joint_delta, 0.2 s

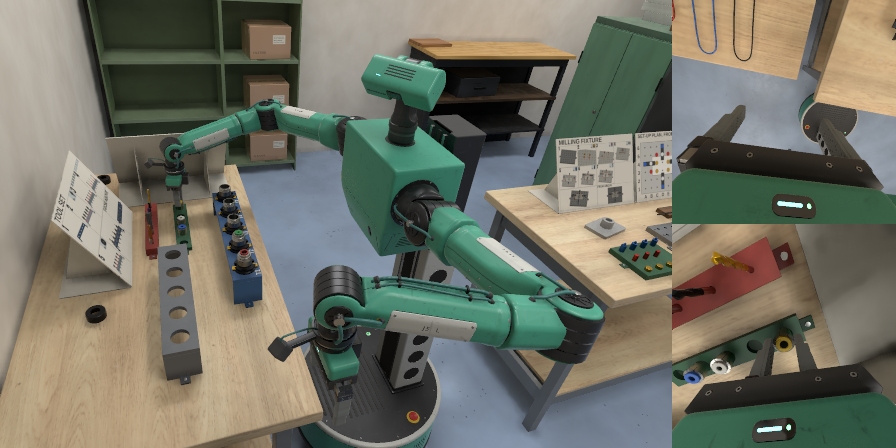R joints 77 63 -91 74 -93 77 -155, 625 -543 48, 0 0 -100, -23 -97 0, 31. L joints 8 99 3 108 103 -98 18, 437 547 306, 0 0 -100, 0 -100 0, 110. Torso joints 630. Base. Camera 640 979 960, -33 -76 -56, -94 34 9

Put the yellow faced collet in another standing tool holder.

R500500500500500501501490 B500500500
